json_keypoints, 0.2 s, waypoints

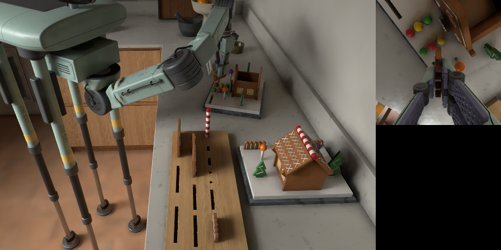R 499 375 143, 0 -1 -100, 96 -29 0, 8. Base. Camera 977 -648 682, -43 69 -59, 85 53 0
{"arm": {"points": [498.8, 375.9, 263.2, 485.5, 379.1, 143.2, 512.0, 370.9, 143.3]}, "base": [0.0, 0.0, 0.000]}

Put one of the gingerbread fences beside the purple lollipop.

{"arm": {"points": [474.7, 423.8, 252.7, 461.3, 425.9, 132.6, 488.9, 423.3, 132.7]}, "base": [0.1, 0.2, 0.000]}
